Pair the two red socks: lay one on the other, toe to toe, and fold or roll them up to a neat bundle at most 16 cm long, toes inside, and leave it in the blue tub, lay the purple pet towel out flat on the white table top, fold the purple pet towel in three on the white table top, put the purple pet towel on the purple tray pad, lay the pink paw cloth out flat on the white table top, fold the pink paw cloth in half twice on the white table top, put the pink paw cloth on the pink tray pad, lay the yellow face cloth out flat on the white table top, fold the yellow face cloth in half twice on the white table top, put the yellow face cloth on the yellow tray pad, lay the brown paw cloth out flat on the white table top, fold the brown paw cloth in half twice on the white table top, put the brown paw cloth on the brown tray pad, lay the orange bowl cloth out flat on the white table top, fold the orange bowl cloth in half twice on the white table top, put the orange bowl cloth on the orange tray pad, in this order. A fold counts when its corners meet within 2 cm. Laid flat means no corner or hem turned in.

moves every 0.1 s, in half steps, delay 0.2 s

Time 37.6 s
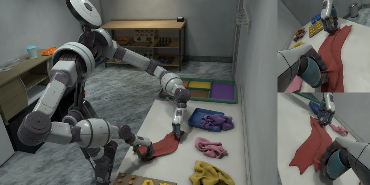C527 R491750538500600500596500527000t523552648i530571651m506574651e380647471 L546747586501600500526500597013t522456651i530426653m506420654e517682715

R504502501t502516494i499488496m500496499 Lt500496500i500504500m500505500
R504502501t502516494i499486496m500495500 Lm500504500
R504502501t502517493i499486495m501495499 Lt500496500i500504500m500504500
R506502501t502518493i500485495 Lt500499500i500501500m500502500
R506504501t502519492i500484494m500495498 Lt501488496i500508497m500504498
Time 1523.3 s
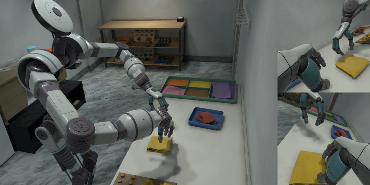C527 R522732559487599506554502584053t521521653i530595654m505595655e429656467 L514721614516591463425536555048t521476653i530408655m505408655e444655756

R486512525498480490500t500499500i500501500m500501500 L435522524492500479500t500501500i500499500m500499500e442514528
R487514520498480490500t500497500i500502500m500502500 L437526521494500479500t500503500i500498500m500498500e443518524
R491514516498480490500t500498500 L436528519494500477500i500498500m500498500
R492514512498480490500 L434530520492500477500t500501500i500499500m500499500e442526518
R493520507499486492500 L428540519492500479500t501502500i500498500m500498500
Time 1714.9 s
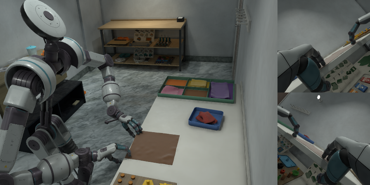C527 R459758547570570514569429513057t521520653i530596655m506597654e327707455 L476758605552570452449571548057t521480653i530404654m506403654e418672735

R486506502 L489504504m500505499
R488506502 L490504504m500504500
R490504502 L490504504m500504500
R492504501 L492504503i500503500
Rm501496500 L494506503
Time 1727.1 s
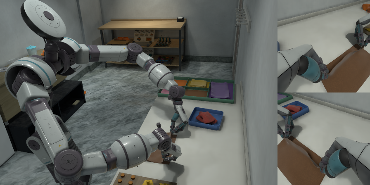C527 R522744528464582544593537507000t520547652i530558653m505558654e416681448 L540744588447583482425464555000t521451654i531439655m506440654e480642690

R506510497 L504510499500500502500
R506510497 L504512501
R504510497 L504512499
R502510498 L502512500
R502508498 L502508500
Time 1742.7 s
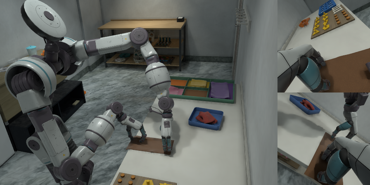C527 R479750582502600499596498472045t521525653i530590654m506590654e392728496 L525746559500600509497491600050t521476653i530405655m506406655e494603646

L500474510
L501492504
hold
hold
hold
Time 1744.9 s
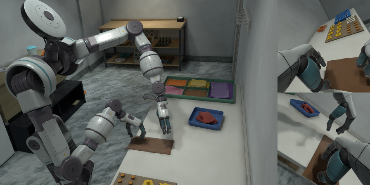C527 R479744581506600499597495474045t521525653i530591654m506591655e392728495 L522729578505599486473514595049t521476653i530407654m506407654e483601686

R471486473498486476500t500498500i500501500m500501500 L443498560479476494500e426562626
R469490471498486476500t500499500 L438502553479476494500
R469498471500486476500t500499500i500501500m500501500 L436506541480478491500
R473500472500486474500t500499500i500501500 L436506527480480489500
R471506475500486474500i500501500m500501500e446468432 L432514520480482489500t500501500i500499500m500499500
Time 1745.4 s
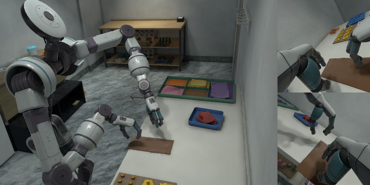C527 R473740575527596501595473487048t521524653i530592654m506592655e381723477 L509728592516594471455533583050t521477653i530407654m506407654e464617717

R470510479500484474500t500499500i500501500m500501500 L428522520482484487500
R468510479500484474500t500499500i500501500m500501500 L428526520481484485500e427582549
R466516481500484474500i500501500 L426536519482484487500
R471514483500486474500t500498500i500501500m500501500 L429536514480486487500i500499500m500499500
R473516484500486476500i500501500 L431538512482486487500e468558512
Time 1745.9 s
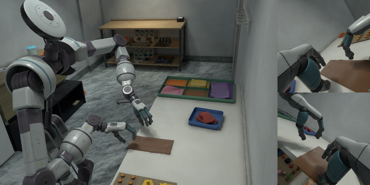C527 R466741569549587505587451500050t521523653i530593654m506594655e367715461 L491733597532586461448551569051t521478653i530406654m506406654e446637732

R476518488500486478500i500501500m500501500 L434540507483488487500t500501500
R478522490501488480500 L435542499486488488500
R480522491499490482500i500501500m500501500 L438544492488490490500
R483524493499490484500 L441544488488490490500e509562472
R485522494500492486500 L451540484490492492500
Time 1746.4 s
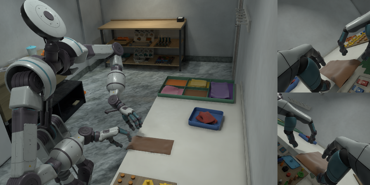C527 R460745566564576511576435510053t521521653i530595654m506595655e356710453 L475742598545576454447565555053t521479653i530405654m506405654e440652732

R489518498500494490500 L463534486493494493500
R494512499501496494500 L476522492495496495500
hold
hold
hold
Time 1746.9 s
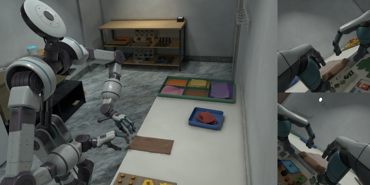C527 R458749566569571514569429513053t521521653i530595654m506595655e353708451 L467749596552570452448571548053t521479653i530405654m506405654e441663727

L500502498
R505504503t500499500 L501506494t500501500i500499500m500499500
R509510507e513506506 L504512487
R514516510i500501500m500501500 L507518483
R516518511 L509518482
R518518511t501499500 L509518482t501501500i500499500m500499500
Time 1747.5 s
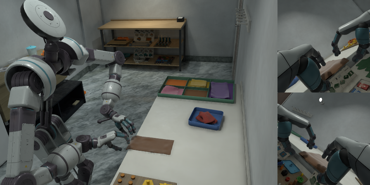C527 R459750567569571514569429513054t521521653i530595654m506595655e354709452 L467750594552570452448571548054t521479653i530405654m506405654e443665724

R518516511 L507518483
R519516507 L511516484
R524510500 L520512486e517504483
R527506493 L529506489m500501500
R529504491 L529502491
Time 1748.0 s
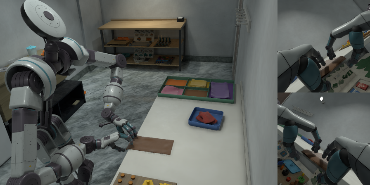C527 R464754569569571514569429513056t522520653i530596654m506596655e357712456 L470755589552570452448571548056t522480653i530404654m506404654e446669720

R521500492t500503500i500497500m500497500 L519500495t500497500i500503500m500504500
R509492494t500507500i500496500 L510492500t500496500i500502500m500501500
R499488496t500501500i500499500m500498500 L503488504t500488498i500507499m500503499
R495488497t500503500i500498500m500497500 L499488504t500498500i500501500m500502500
R496490499t500503500i500495500m500495500 L496490503t500498500i500504500m500505500
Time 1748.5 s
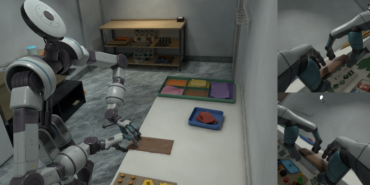C527 R469754567569571514570429513049t522524653i530593654m506594655e359712455 L475754588552571452448571548051t522477653i530406654m506406654e448668719

R496490499i500495500m500495500e505494493 L496490503t500499501i500503501
R496490499t500506500i500496500m500495500 L496490503i500507500m500505500
R498488498t499504500i500496500m500495500 L497488505t500497500i500504500m500505500
R494490499t499506500i500493500m500495500 L497490505t500495500i500505500m500507500
R494490499t500504500i500496500m500494500 L496490503i500504500m500505500
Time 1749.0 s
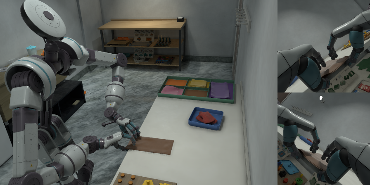C527 R468751567569571514569429513039t522528653i530588654m506587655e360710454 L474752589552571452448571548039t522472653i530413654m506412654e447666721

R496492499t500506500i500494500m500494500 L498490502t500494500i500507500m500505500
R500492498i500495500m500494500 L500492502t499492500i500505500m500505500
R500494498t500506500i500493500m500494500 L500494502t499490500i500506500m500507500
R500496498t500508500m500494500 L502496502t500491500i500505500m500505500
R501496496t500504500i500495500m500494500 L503496504t500496500i500505500m500505500
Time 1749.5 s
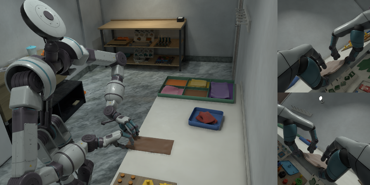C527 R467749566569571514570429513023t521535653i530579655m506578655e359710453 L474749589552571452448571548022t521463653i530421654m506421654e446665722

Rt500504500i500495500m500494500 L503498504t500496500i500505500m500505500e506492499
Rt500504500i500495500m500494500 L502500502t500496500i500505500m500505500
R502500500i500495500m500494500 L504500499i500505500m500505500
Rt500505500i500495500m500494500 Lt500496500i500505500m500505500
Rt500505500i500495500m500494500 Lt500496500i500505500m500505500
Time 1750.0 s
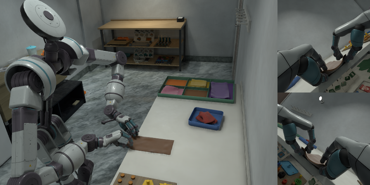C527 R467748566569571514569429513007t522543653i530571655m506569655e359709453 L475749590552571452448571548006t522455653i530428655m506429654e447664722

Rt500505500i500494500m500494500 Lt500496500i500505500m500505500
Rt500505500i500494500 Lt500495500i500506500m500505500
Rt500507499i500493499m500497499 Lt500494500i500507499m500505500
Rt500509498i500493498m500496498
Rt502522492i499485494m501492495 Lt501483494i499512495m501506497
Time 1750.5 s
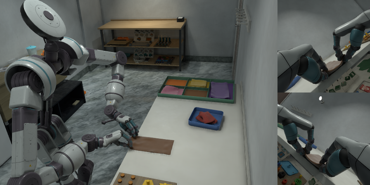C527 R467748566569571514569429513000t522546654i530566656m506563656e359709453 L475749590552571452448571548000t521453654i530433656m506436655e447664722

Rt503533486i498478490m501488493 Lt502472489i498520492m501510495
Rt504536484i498476489m501487493 Lt502472489
Lt503472489i499520492
Rm503489494 Lt503471489i501520492
R500500498 L502498500i502521492m501509495
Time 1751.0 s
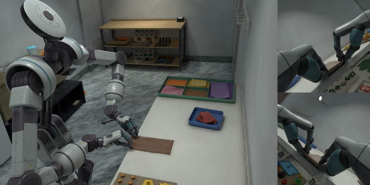C527 R467748566569571514569429513000t522548654i532564655m503560654e359709453 L475749590552571452448571548000t520451654i527435655m506437655e447664722

R500500500t504534485 L500502502t504470488
hold
Lm501509495
hold
hold
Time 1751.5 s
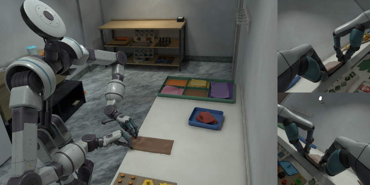C527 R467748566569571514569429513000t522549654i531564655m506561655e359709453 L475748590552571452448571548000t520452655i526435655m505438655e447664722

Lt504469488
Lt504468488i503521492
L500500500t505467487i503522491m502510495
hold
hold
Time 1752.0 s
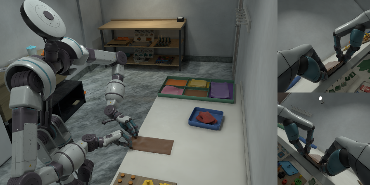C527 R467748566569571514569429513000t522549654i531564655m506561655e359709453 L475748590552570452448571548000t521452655i528435655m505438655e447664722

hold
hold
R504492499500500502500 L502490500500500502500
R508484497501500504500 L506482499501500506500t501474490i499518493m500508496
R515476495501500508500 L513472496504500510500t501480493i499514495m499506497
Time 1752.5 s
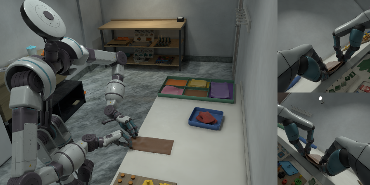C527 R468748566569571514570430513000t522549654i531564655m506561655e359709453 L475748589552571452448571548000t522451655i530435656m507438655e447663722

R521474492504500513500 L519470495504502513500
R531468491505500517500 L527468491505500517500t500478492i498515494
R537466490505500519500 L535468490505500519500e517456503
R541466489506500521500 L541468489506500521500
R541468489506500523500e559470480 L543468491506500523500t501475491i499518493m501507496
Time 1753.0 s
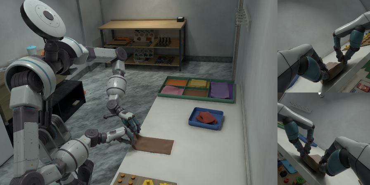C527 R474741564560578516578438511000t522549654i531564655m506561655e366706450 L480741588542579455440562550000t522451655i530434656m505439655e448655724

R538472487507500527500 L539470489509500527500t502472489i499520492
R538468487509500527500 L539466489509500527500t502469488i498522491m501509496
R538468487509500529500 L540468487509500527500t502467486i496524490m501509495e536438486
R540472487507500529500 L540472487509500527500t502464484i494524489m502510495
R544474486507500529500 L545476488509500529500
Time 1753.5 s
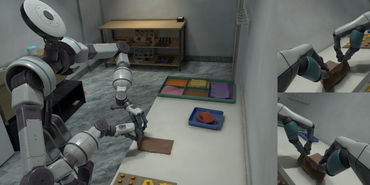C527 R482734561543588521589455507000t522549654i531564655m506561655e378699446 L489734586525588459428545554000t523450654i534435656m505440654e453645724

R492506503499500496500 L500504500500500500500i496525489
L504494499m500510494
L496498501500500500500
L498494500
R500504500
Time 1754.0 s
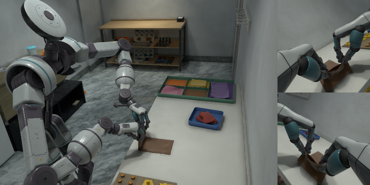C527 R484732561538590523591460507000t522549654i531564655m506561655e383697445 L491732585520589460427541554000t523450654i531435655m506440654e457640722

Lt502467486i498523490m501508495
Lt501473489i498519492m501507496
Lt500480493i499515495m501504498
Lt501481494i500515495
hold
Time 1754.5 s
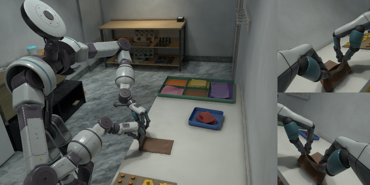C527 R484732561538590523591460507000t522549654i531564655m506561655e383697445 L491732585520590460427541554000t522450654i528434656m505440654e457640722

hold
Lt500480493
hold
hold
hold
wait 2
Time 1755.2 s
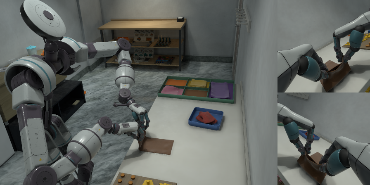C527 R484732561538590523591460507000t522549654i531564655m506561655e383697445 L491732585520590460427541554000t523451655i531435656m505440655e457640722

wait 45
R508496499501500504500 L506496499501500504500
R515492495502500510500 L514492498504500510500
R525486492504500513500e537472490 L525488494505500515500t500478492i498516494m501505497
R529486491505498517500 L529488491505500519500
R535484490506498521500 L535486490508500523500t501475491i498518493m501506497
R537486490506498523500 L539486491508500523500t501472489i498520492m501507496
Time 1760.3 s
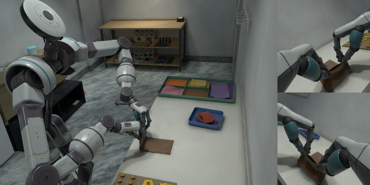C527 R488731560531592525594466506000t522549654i531564655m506561655e389692443 L495730584513592462424534555000t523451655i531435656m505440654e460634719

R538486487506500523500 L539488489508500523500t502469487i498522491m501508495e537444465
R540490487506500525500 L539492491508500525500t503466486i499524490m501509495
R542492487506500525500 L541492493508500525500t504463483i500526488m502510494e539438453
R543492489508500523500 L543494491508500523500i497525489e540440448
R541496489506500521500 L540498487508500521500e539444443
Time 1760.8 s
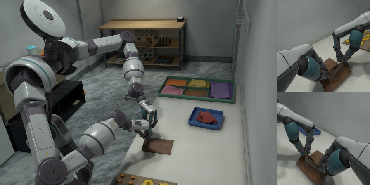C527 R497728557511595530599487505000t522549654i531564655m506561655e401684442 L503728582493595468419513557000t523451655i532436655m505440654e470619710

R541500489505500519500 L540500487507500519500t502465484e538444439
R496500501500500498500 L496500501500500500500
hold
hold
hold
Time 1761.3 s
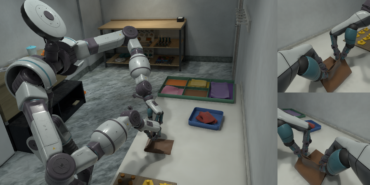C527 R502728556501594533600497506000t522549654i531564655m506561655e405683443 L508728581484594471418504557000t523450654i529435656m508439654e474614705

hold
Lt502466485i499525489m499510495
Lt501473489i499520492m499508496
Lt500480493i499516494m499505497
R498498500 Lt500481494i500515495m499505498
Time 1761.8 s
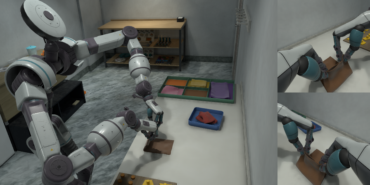C527 R501728556502594533600496505000t522549654i531564655m506561655e405683443 L508728581485594471418504557000t523450654i530434656m507439654e474614705

L500500500t500479493i502517494
Lt500480493i501516494
hold
hold
L500500500i498514495
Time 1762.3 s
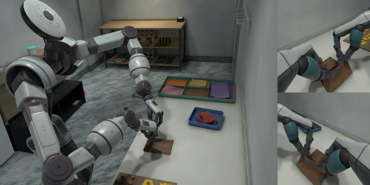C527 R501728556502594533600496505000t522549654i531564655m506561655e405683443 L508728581485594471418504557000t524451655i531435656m505441654e474614705

R502500500500500502500t503529488i497479491m501490495 L502500500500500502500t499482494i498512496m501503499
R510500496501500504500t502525491i498482493m501492496 L510500496501500504500t499483495i498511496m501502499e508490488
R517500493503500508500t501522492i497484494m500493496 L519502493501500508500t499485495i498511496e514484477
R527502489504500511500t501520493i495487495 L525506492504500511500t499486496i499510497m500502499e522474464
R532502488504500513500t501519493i496488495m500493496 L531504491504500513500e526462451
R534506488504500513500t502518494i497488495m501494497 L535506490505498515500m500501499e532452436
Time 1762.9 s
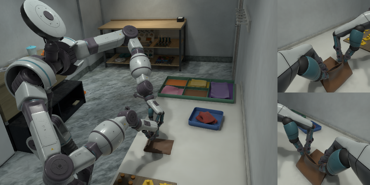C527 R503728555498594534600500505000t522548654i533563655m506561655e408681443 L510728580481594471418500557000t523452655i530435656m506441654e477611700

R534506488504500513500t502517494 L536508488505498515500t499487496e533444423
R532510488502500514500i498490496m501495497 L533512490506500513500t499486495e534444415
R531512491502500512500 L531510491506500511500t499485495i498512496m500503499e528450418
R523514492502500510500t503517494 L526512496504500511500t499484495i498513496e520472440
R521508494503502508500t503517495 L523508494503500508500t499485495
